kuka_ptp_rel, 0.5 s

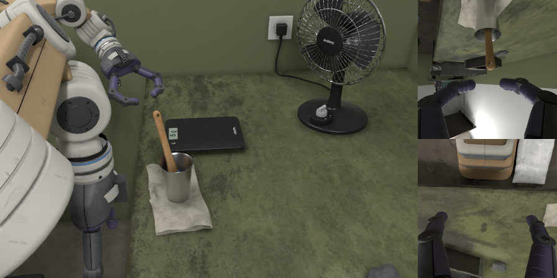R joints 128 -12 -87 92 -84 32 107, 283 21 235, 0 0 -100, 0 100 0, 126, tips 0 -74 146, 0 74 147. L joints 89 111 -84 97 -51 55 -46, 316 486 223, 53 -70 -47, 80 59 2, 35, tips 0 26 130, 0 -25 131. Torso joints 354. Camera 393 -383 678, 6 84 -54, 100 -7 -1

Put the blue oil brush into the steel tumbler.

END
